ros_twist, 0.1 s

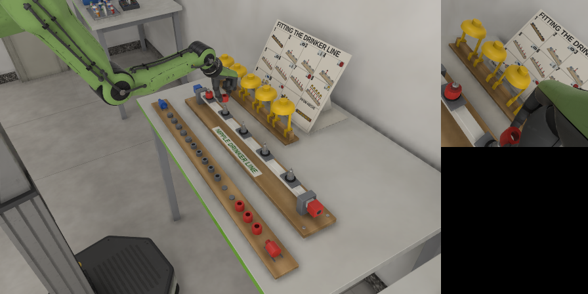R 590 -94 149, -1 0 -100, 99 16 -1, 12, tips 15 28 124, 15 64 125, 7 45 62, -10 43 56. Base. Camera -48 -939 786, 45 63 -63, 78 -62 -7

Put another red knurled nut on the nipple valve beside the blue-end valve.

twist: {linear: {x: 0.000, y: 0.000, z: 0.000}, angular: {x: 0.00, y: 0.00, z: 0.00}}
gripper: {position: 0.000}
thumb: {thumb_x: 0.000, thumb_y: 0.000, thumb_z: 0.000}
index: {index_x: 0.000, index_y: 0.000, index_z: 0.000}
middle: {middle_x: 0.000, middle_y: 0.000, middle_z: 0.000}
ring: {ring_x: 0.000, ring_y: 0.000, ring_z: 0.000}
cmd_vel: {linear: {x: 0.000, y: 0.000}, angular: {z: 0.00}}
